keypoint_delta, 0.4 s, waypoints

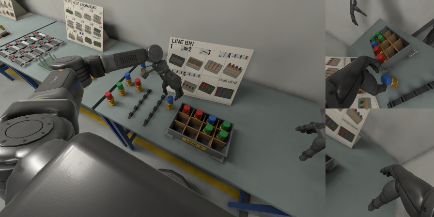R 496 450 157, 0 100 0, 46 0 89, 96, tips 15 -12 123, 21 106 124, 4 106 125, -13 107 122, -28 104 102. L 43 517 431, 0 100 0, -88 0 47, 41, tips 15 -19 124, 24 -75 125, 6 -75 125, -10 -41 66, -21 -39 60. Base. Head 28 56. Camera 1475, 0 83 56, 100 0 0

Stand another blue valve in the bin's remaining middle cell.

R500500500 L500532501493500503501501499t500501500i500500500m500500500r500500500l500500500 B500500500
